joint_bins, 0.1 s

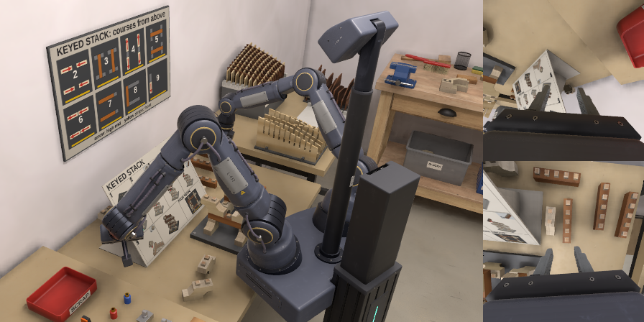R joints -14 53 3 72 -23 52 -8, 604 -47 163, 16 11 -98, 58 -81 0, 42. L joints 37 16 -30 109 53 54 52, 348 483 173, 58 -28 -77, 42 91 -1, 54. Torso joints 533. Base. Camera -668 946 1105, 64 -57 -52, -63 -77 6

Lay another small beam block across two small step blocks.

129 139 126 115 129 129 132 97 128 128 128 128 128 128 128 125 128 128 128 128
